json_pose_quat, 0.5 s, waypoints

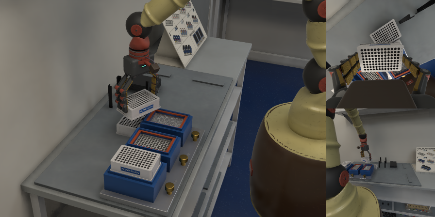R 605 -54 1019, 1 -1 -100, -69 -73 0, 123. Base. Camera 443 1133 1752, 5 -84 -53, -100 -8 3
{"arm": {"position": [0.605, -0.054, 1.019], "rotation": [0.005, 0.929, -0.370, 0.008], "gripper": 0.123}, "base": [0.000, 0.000, 0.000]}

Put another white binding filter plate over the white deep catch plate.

{"arm": {"position": [0.559, 0.039, 1.007], "rotation": [0.002, 0.729, -0.685, 0.004], "gripper": 0.117}}
